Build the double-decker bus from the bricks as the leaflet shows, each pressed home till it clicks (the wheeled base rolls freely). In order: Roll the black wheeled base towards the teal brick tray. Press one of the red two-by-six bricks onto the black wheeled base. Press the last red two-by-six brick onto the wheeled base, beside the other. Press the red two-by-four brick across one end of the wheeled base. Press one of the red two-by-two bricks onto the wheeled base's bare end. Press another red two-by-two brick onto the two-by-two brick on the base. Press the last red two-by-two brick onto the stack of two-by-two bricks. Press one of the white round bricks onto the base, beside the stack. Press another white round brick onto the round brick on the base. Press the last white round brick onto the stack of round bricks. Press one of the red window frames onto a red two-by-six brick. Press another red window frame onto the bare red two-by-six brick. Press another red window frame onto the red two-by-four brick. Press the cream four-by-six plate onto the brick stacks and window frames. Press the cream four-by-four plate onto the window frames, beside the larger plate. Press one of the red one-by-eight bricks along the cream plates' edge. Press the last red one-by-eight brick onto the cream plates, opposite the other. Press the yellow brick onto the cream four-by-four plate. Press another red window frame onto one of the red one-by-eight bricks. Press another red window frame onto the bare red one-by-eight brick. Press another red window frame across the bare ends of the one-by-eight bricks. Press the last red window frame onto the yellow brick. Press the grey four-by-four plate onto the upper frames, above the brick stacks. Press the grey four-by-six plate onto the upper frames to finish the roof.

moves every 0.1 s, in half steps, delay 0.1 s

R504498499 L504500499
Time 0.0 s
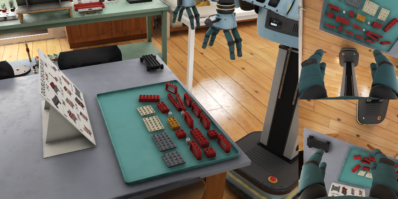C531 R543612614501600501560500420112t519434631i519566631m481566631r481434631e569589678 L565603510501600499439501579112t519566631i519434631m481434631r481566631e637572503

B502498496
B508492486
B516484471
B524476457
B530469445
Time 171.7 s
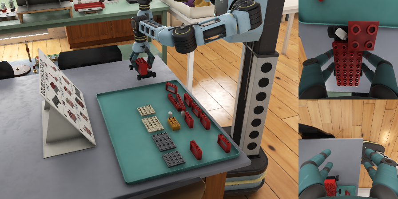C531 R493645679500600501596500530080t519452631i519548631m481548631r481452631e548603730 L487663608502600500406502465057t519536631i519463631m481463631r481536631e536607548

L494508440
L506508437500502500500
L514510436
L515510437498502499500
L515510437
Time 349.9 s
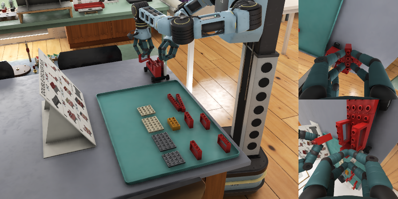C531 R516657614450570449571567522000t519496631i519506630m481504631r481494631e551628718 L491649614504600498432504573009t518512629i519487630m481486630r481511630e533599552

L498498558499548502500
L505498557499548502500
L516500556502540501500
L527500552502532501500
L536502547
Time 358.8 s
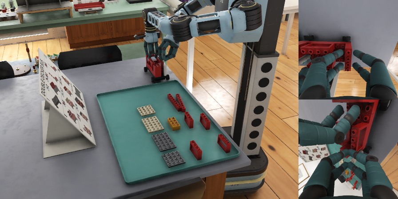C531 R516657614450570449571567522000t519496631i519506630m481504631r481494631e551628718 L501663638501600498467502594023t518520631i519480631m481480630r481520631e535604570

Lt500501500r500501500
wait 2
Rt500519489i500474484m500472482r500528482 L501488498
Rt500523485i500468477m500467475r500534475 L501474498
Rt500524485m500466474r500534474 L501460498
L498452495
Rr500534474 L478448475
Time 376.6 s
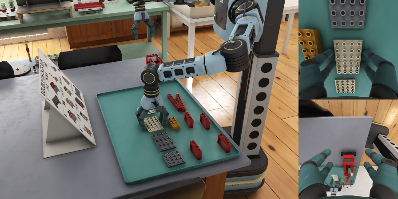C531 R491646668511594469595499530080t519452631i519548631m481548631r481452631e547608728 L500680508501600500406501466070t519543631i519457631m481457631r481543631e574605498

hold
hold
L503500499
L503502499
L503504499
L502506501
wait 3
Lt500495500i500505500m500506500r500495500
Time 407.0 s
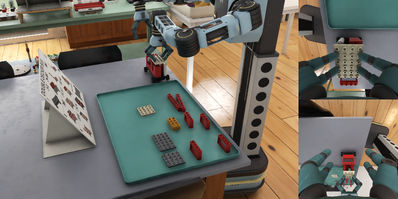C531 R491646668511594469595499530080t519452631i519548631m481548631r481452631e547608728 L510658613501600501405501469041t519529614i519471614m481471614r481529614e538608541

L502500496
hold
L502500495
L501502494
L501504492
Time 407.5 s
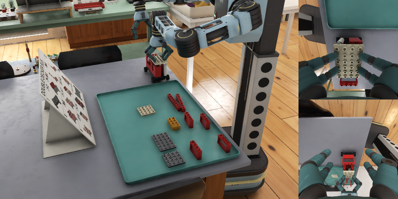C531 R491646669511594469595499530080t519452631i519548631m481548631r481452631e547608728 L510659613501600501405501469041t519529614i519471614m481471614r481529614e538609541

L501504492
L501504492
hold
L502500496
hold
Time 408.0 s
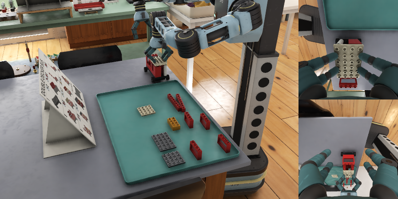C531 R491646669511594469595499530080t519452631i519548631m481548631r481452631e547608728 L510659612501600501405501469041t519529614i519471614m481471614r481529614e538609540

hold
hold
hold
L502498496
hold
hold
L503500497
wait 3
L502498501501500503500
L501500503
hold
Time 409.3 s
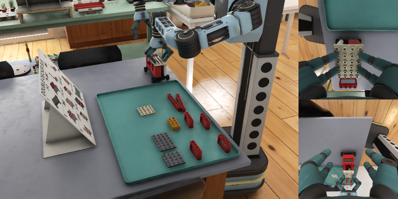C531 R491646669511594469595499530080t519452631i519548631m481548631r481452631e547608728 L510659611501600501405501469041t519529614i519471614m481471614r481529614e538609539

L499502502
L500502500
L501502498
L502502496
L502502496
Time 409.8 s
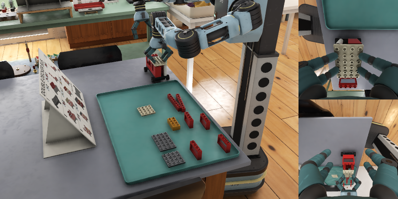C531 R491646669511594469595499530080t519452631i519548631m481548631r481452631e547608728 L509660612500600501405500469041t519529614i519471614m481471614r481529614e538609540

L501504498
hold
L501500498
hold
hold
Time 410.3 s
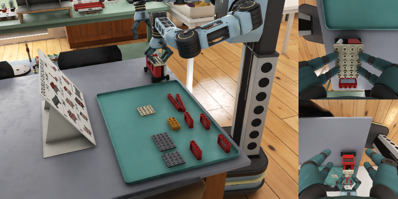C531 R491646669511594469595499530080t519452631i519548631m481548631r481452631e547608728 L509660612500600501405500469041t519529614i519471614m481471614r481529614e538609540

hold
hold
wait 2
L503498499
hold
L503500497
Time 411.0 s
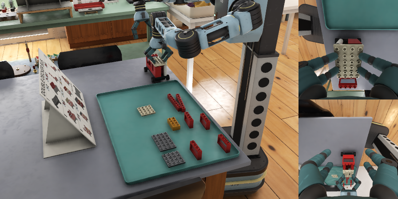C531 R491646669511594469595499530080t519452631i519548631m481548631r481452631e547608728 L509660612500600501405500469041t519529614i519471614m481471614r481529614e538609540

hold
L503502497
L503504499
L503504499
L503500499
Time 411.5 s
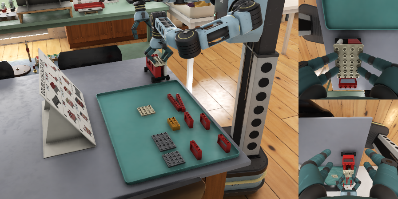C531 R491646669511594469595499530080t519452631i519548631m481548631r481452631e547608728 L509660611500600501405500469041t519529614i519471614m481471614r481529614e538609539

hold
hold
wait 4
L503502499
L503506499
L503508499
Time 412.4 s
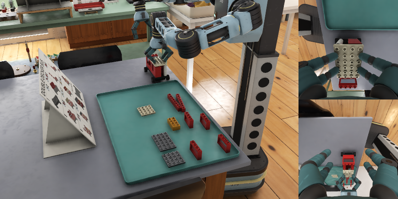C531 R491646669511594469595499530080t519452631i519548631m481548631r481452631e547608728 L509660612500600501405500469041t519529614i519471614m481471614r481529614e538609539

L503510499
hold
hold
hold
hold
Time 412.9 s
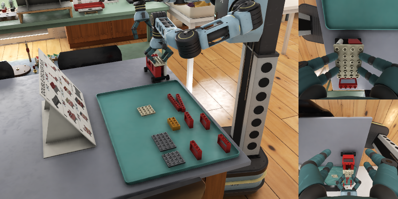C531 R491646669511594469595499530080t519452631i519548631m481548631r481452631e547608728 L509660612499600501405500469041t519529614i519472613m481472613r481529614e538609540

hold
L503510497
L503516497
L503522497
L502524496
L502526496
L502528496
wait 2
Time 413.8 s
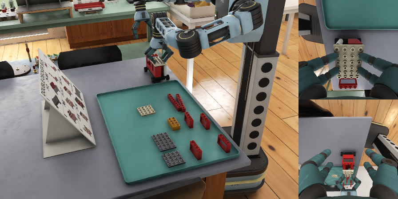C531 R491645669510594469595500530080t519452631i519548631m481548631r481452631e547608728 L509660612499600501405499469041t519529613i519472612m481472613r481529613e538609540

hold
L503530497
hold
hold
L502528495
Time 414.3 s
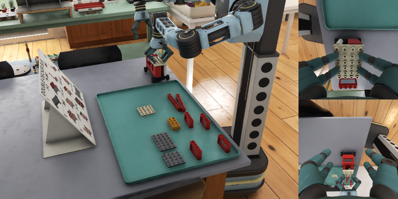C531 R491646669511594469595499530080t519452631i519548631m481548631r481452631e547608728 L509660612499600501405499469041t519529613i519472612m481472613r481529613e538609540

hold
hold
hold
hold
hold
L501506498
